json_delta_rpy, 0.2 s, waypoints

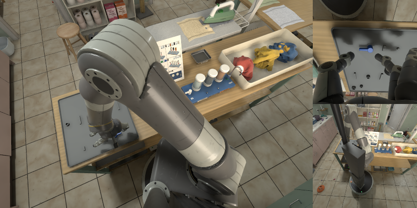R 170 439 73, 10 6 -99, -55 83 -1, 60, tips 0 -43 176, 30 122 159, 0 40 178, -30 125 156. Base. Head 12 64. Camera 1 170 890, 43 9 -90, 21 -98 0

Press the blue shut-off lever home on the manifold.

{"arm": {"position": {"x": -3.1, "y": 4.7, "z": -11.3}, "rotation": {"roll": 0.6, "pitch": -0.3, "yaw": 1.6}, "thumb": {"thumb_x": 0.0, "thumb_y": -0.1, "thumb_z": -0.1}, "index": {"index_x": 0.0, "index_y": 2.6, "index_z": -2.5}, "middle": {"middle_x": 0.0, "middle_y": 0.1, "middle_z": -0.1}}, "base": {"forward": 0.3, "left": 0.0, "turn_left": 0.0}}
